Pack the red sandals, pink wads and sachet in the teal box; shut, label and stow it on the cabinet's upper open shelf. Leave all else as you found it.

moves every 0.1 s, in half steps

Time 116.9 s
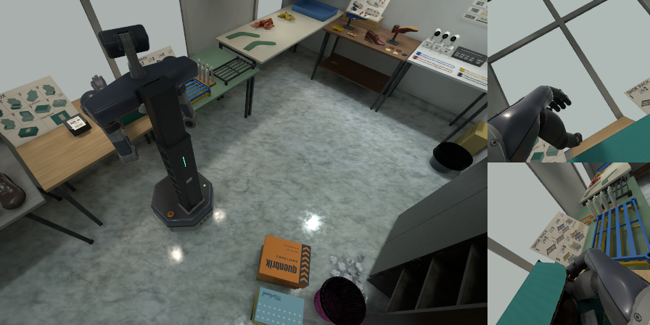C553 R328763590418527551555512582000t516540623i521555625m504555625r488553621l473552609e429763530 L302721556462563568540577451060t515491625i521416625m504415625r488415622l473413609e350764454

L558514572488512514500e548494558
L543526547490508511500e508498513
L520540517e469504467
L509550497
L503552490
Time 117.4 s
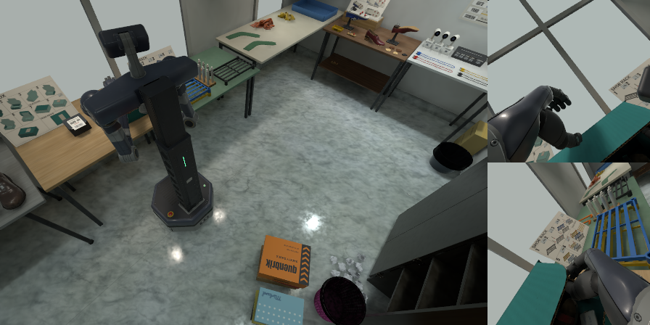C553 R328763590418527551555512582000t516540623i521555625m504555625r488553621l473552609e429763530 L309732564461564566532577444060t515491625i521416625m504415625r488415622l473413609e350764454

L505538493
hold
Lt500501500
L500500498t500502500
hold
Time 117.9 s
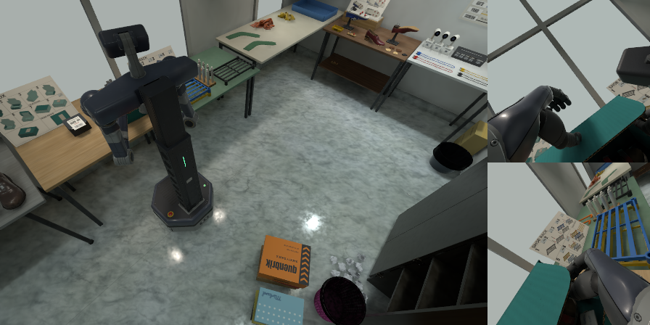C553 R328763590418527551555512582000t516540623i521555625m504555625r488553621l473552609e429763530 L310735563462564566532577444059t515489624i521416625m504415625r488415622l473413609e344764448

hold
Lt500503500
hold
L500502498
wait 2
Rt500508497i499498500 Lt499504499
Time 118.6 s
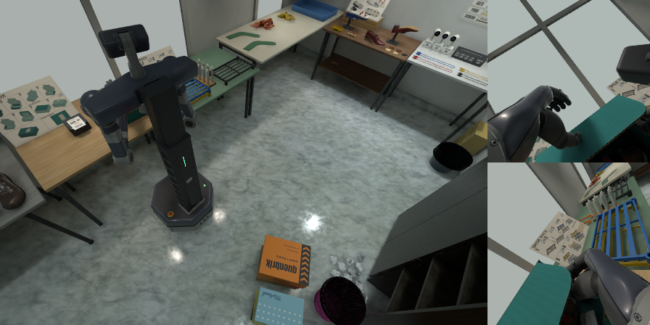C553 R328763590418527551555512582000t516540623i521555625m504555625r488553621l473552609e429763530 L310735563462564566533577444059t516490625i521416625m504415625r488415622l473413609e344764448

Rt500504499i500499500m500498499
Rt500499500i501500500m500501500r500501500
Rt500498500i500502500m500502500r500502500l500502500 Lt499503500
Rt500497500i500503500m500503500r500503500l500504500
Rt500496500i500504500m500504500r500504500l500505500
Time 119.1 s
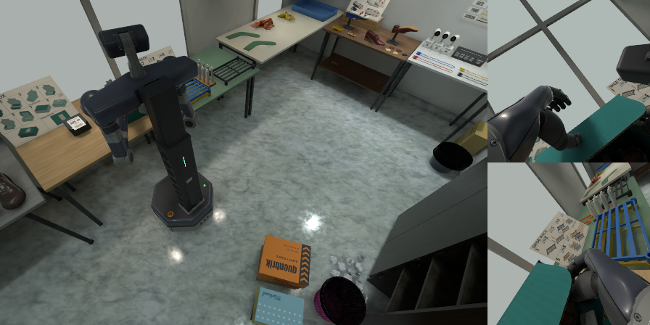C553 R328763590418527551555512582006t516537624i521557625m504558625r488556621l473555609e429763530 L310735563462564566533576444060t515491624i521416625m504415625r488415622l473413609e344764448

Rt500490500i500510500m500510500r500512500l500513500
Rt500482500i500518500m500515499r499524500l499517500 Lt499503501
Rt500476501i500524501m500524500r500527499l499522501
Ri500517500m500518500r500516500l499519500
Rm500509500l501513499 Lt499502500
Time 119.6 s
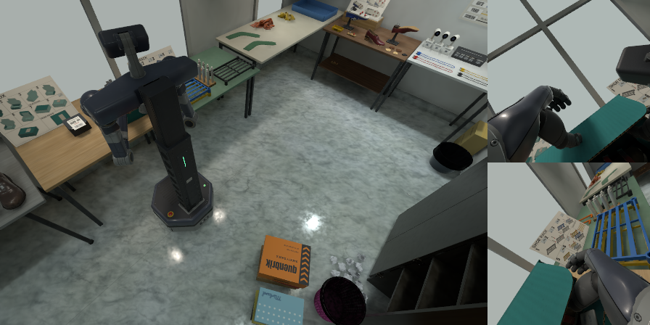C553 R328763590418527551555512582057t516512625i522583626m504584625r487585621l472583610e429763530 L310735563462564566533577444061t515491625i521416625m504415625r488415622l473413609e344764448

hold
hold
Rt499499500
hold
R501498494 L498502500t499501499
R502498488 L496506499
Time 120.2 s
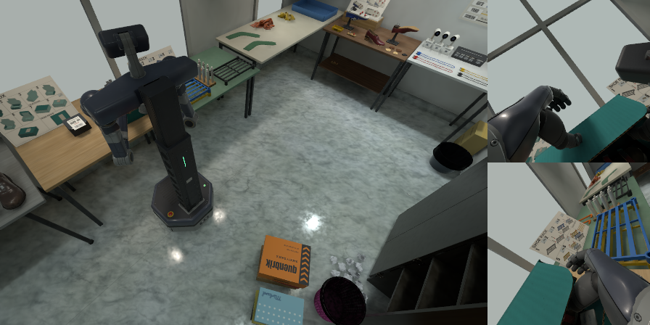C553 R328762589418527551555512582060t515509625i522584625m504584625r487585622l473587609e429763530 L309736563462564566533576444061t515491624i521416625m504415625r488415622l473413609e344764448

R523492471 L498508500
R556482454 L500506498t499501500
R574484477
R578494520 L502500498
R568500543501498496500
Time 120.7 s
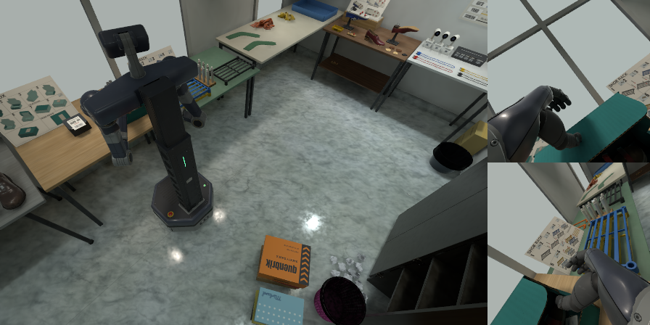C553 R345760587418528551555512583060t515509625i522584625m504584625r487585622l473587609e443759526 L309737563462564566532577444060t515490624i521416625m504415625r488415622l473413609e343764447

R552498544501492492500
R523496538502484488500 L500502498
R496494528502476484500 L502504498
R480492523501472480500 L505510497
R477494521501472478500 L507514495
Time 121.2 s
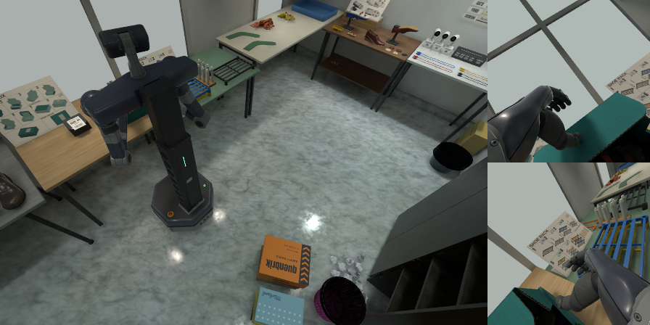C553 R346760596415540534539504592060t515509625i522584625m504584625r487585622l473587609e449755522 L310738562461564566532577444059t514490624i521416625m504415625r488415622l473413609e342764446

R477492521503472478500 L505510497
R478492523503472478500 L502504498t501503501
R479492521501472478500
R477494521501472478500
R477494521501470478500 Lt502504500
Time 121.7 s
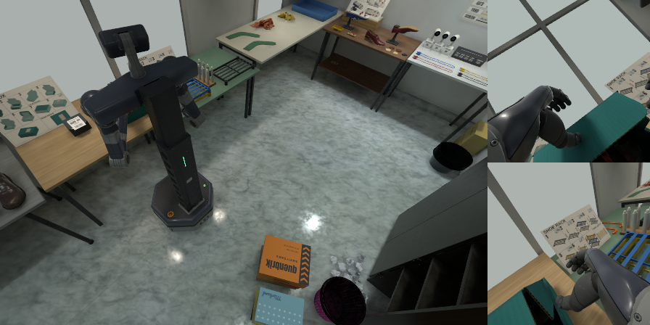C553 R340758601419557512512497599060t515509625i522584625m504584625r487585622l473587609e440760527 L310739562461564566532576444059t514490625i521416625m504415625r488415622l473413609e340763444

R477494519501470478500
R477494519503470478500
R477496519503470478500
R477496519503472478500
R475496516503472478500e377498510
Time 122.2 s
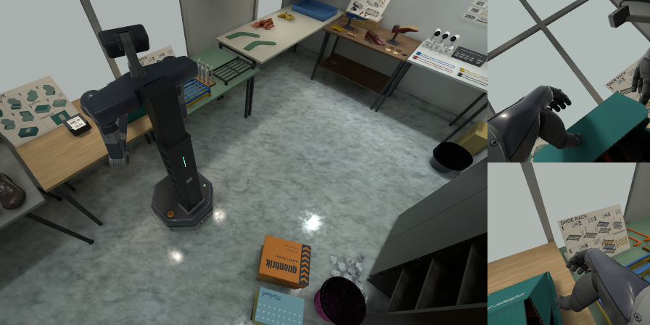C553 R334758606430571493486496599060t515509625i522584625m504584625r487585622l473587609e415764530 L310739562461564566532576444061t515491625i521416625m504415625r488415622l473413609e340763444

R475496516501470478500e378488518
R473498516501470478500 Lt502502499
R474496522503472478500
R474494522503472478500
R475492520503470480500 Lt501501500
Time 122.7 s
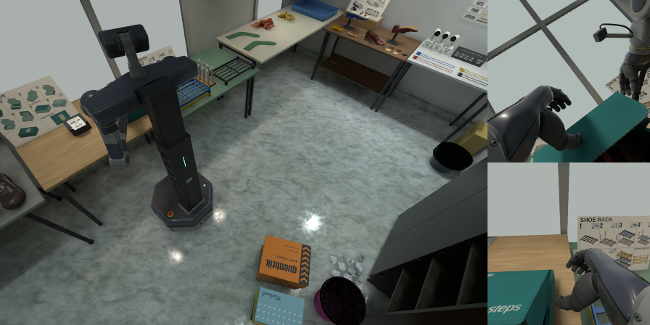C553 R326758611452584475456501590060t515509625i522584625m504584625r487585622l473587609e386758539 L310739562462564566532576444061t516492624i521416625m504415625r488415622l473413609e340764444

R475492520503472480500
R473496520501472478500 Lt501500500
R473498518501472478500
R473496518503472478500
R471496516503472480500
